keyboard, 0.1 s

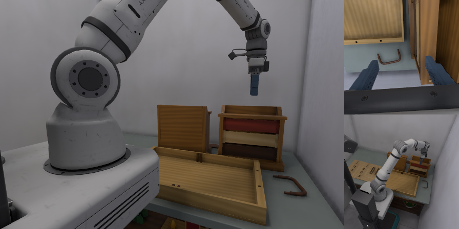R 317 16 693, 0 100 0, 35 0 93, 80. Base. Camera 343, 0 15 99, 100 1 0

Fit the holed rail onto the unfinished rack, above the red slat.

esc
